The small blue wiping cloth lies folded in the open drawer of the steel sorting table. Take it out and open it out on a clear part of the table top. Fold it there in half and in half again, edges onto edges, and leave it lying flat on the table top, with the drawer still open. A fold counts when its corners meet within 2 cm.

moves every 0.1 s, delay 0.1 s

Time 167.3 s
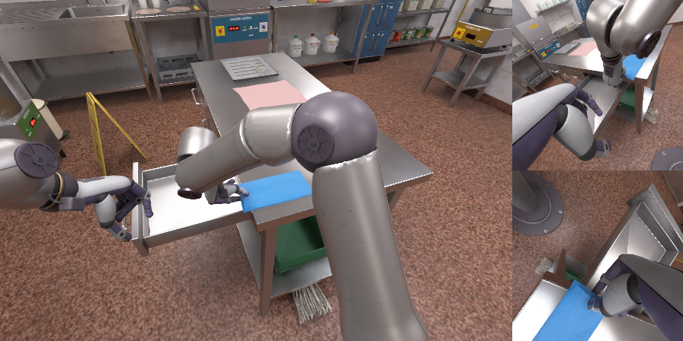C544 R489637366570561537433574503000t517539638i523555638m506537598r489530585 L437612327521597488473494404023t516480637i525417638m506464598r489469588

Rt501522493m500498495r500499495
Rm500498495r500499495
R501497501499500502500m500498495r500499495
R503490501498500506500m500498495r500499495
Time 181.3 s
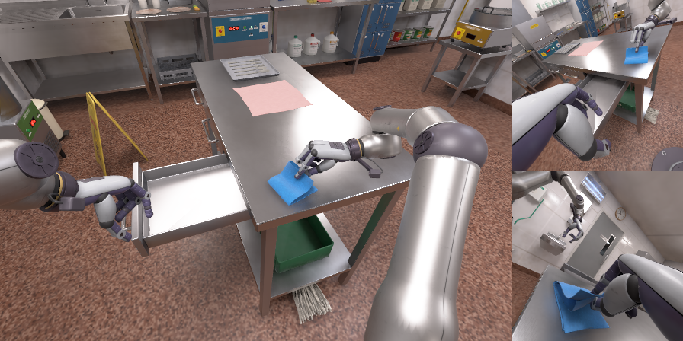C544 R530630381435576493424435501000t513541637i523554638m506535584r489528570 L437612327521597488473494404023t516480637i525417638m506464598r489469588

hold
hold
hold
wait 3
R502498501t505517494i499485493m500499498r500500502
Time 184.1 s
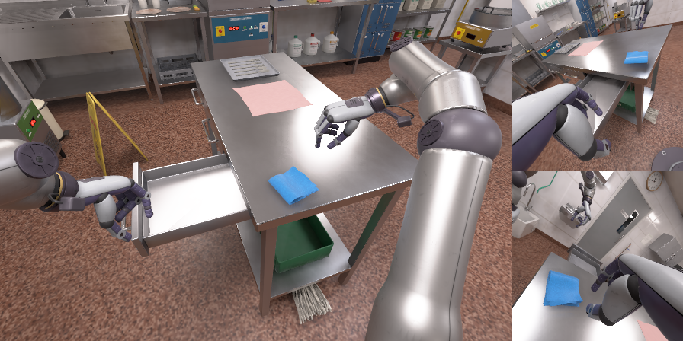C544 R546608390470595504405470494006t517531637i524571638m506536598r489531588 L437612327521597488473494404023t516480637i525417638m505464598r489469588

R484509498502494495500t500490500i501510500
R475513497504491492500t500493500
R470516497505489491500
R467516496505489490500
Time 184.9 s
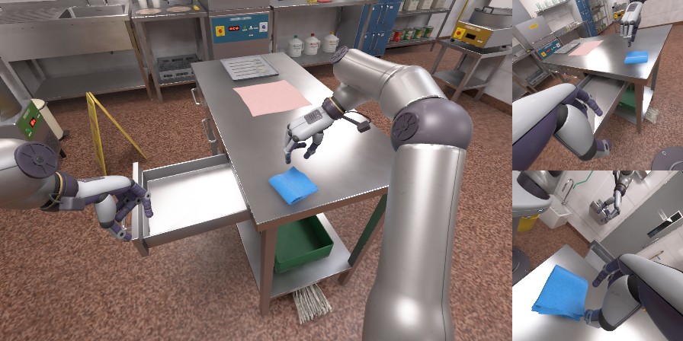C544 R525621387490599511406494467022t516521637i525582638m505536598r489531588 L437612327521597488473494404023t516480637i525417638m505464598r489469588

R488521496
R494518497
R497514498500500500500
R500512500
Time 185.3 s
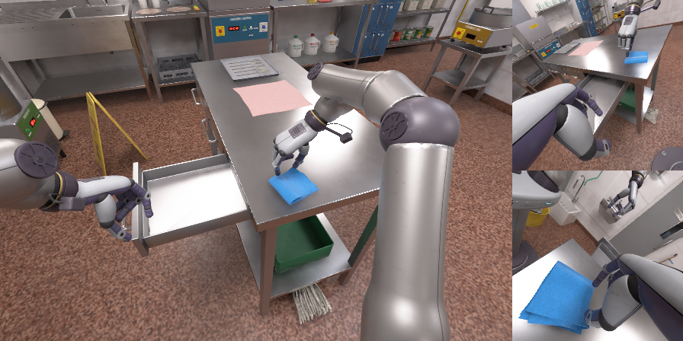C544 R520629386492599512407497463022t516521637i525582638m506536598r489531588 L437612327521597488473494404023t516480637i525417638m505464598r489469588

R501511501
R501507500
R501502500
hold
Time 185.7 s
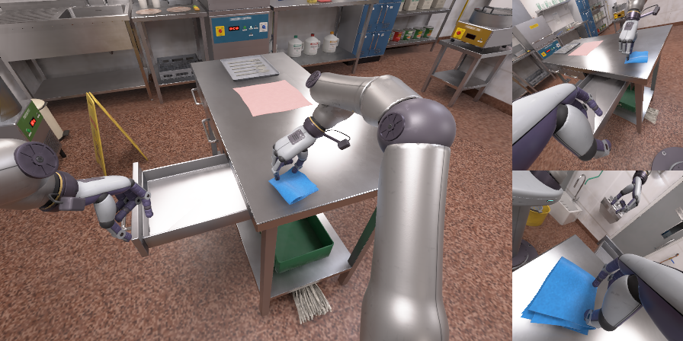C544 R521633386492599512407497463022t516521637i525582638m505536598r489531588 L437612327521597488473494404023t516480637i525417638m506464598r489469588

hold
Rt500498500i500502500
hold
R501501501i500502500
Ri500502500
R501501501
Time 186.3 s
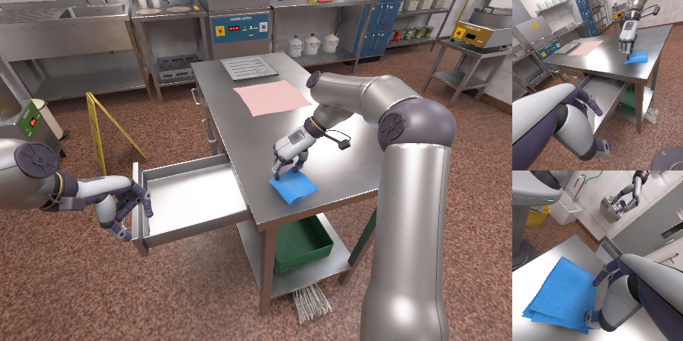C544 R521633386492599512407497463024t516519637i525584638m506536598r489531588 L437612327521597488473494404023t516480637i525417638m506464598r489469588

R502501501
R502501501
hold
Ri500499501
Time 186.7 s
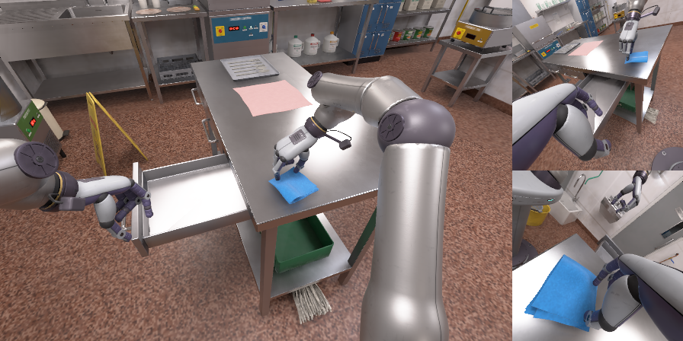C544 R522633386492599512407497463025t516519637i526585639m506536598r489531588 L437612327521597488473494404023t516480637i525417638m506464598r489469588

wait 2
R501490500i500499500
R503480501
R509471501500502500500
R517468500499505501500i500500499
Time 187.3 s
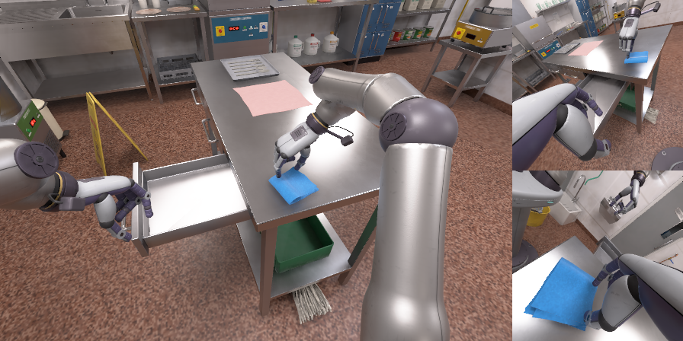C544 R523627387492599512407497464024t516519637i525584639m506536598r489531588 L437612327521597488473494404023t516480637i525417638m505464598r489469588

R528471499498507503500
R535478498497509504500
R539481497497510505500
R539481497498510505500
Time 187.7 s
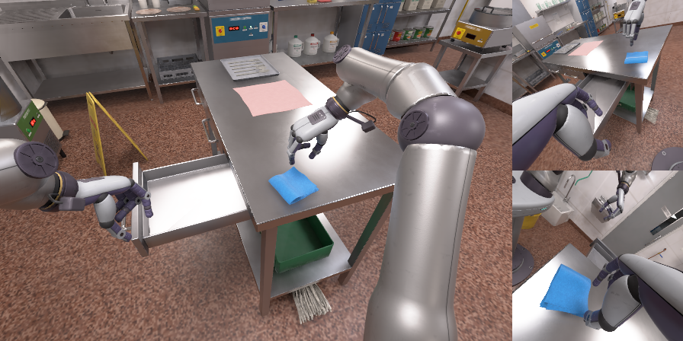C544 R535616386489599510404492475024t516519637i525584638m506536598r489531588 L437612327521597488473494404023t516480637i525417638m506464598r489469588

R538482498498510504500
R535483498498510504500
R528487498498507503500
R519491498498505502500
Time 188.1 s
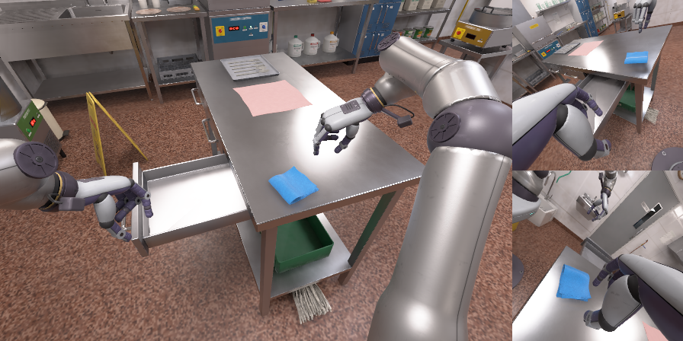C544 R551608385484598510402485489024t516519637i525584638m505536598r489531588 L437612327521597488473494404023t516480637i525417638m505464598r489469588

R508496500
R503499500
hold
hold
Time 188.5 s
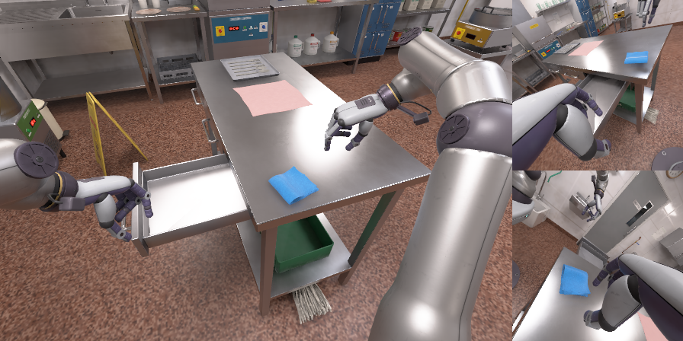C544 R554606385483598509402484493024t516519637i525584638m506536598r489531588 L437612327521597488473494404023t516480637i525417638m506464598r489469588

hold
hold
hold
hold
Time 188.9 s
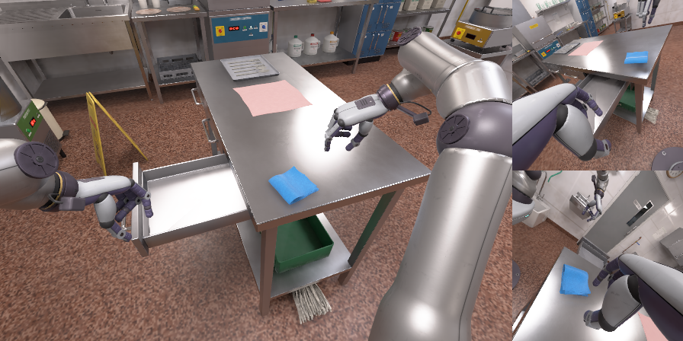C544 R554606385483598509402484492024t516519637i525584638m506536598r489531588 L437612327521597488473494404023t516480637i525417638m506464598r489469588

hold
hold
hold
hold
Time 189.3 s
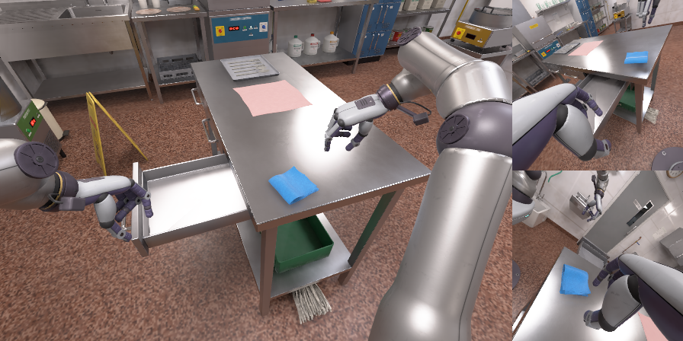C544 R554606385483598509402484492024t516519637i525584638m506536598r489531588 L437612327521597488473494404023t516480637i525417638m506464598r489469588

done
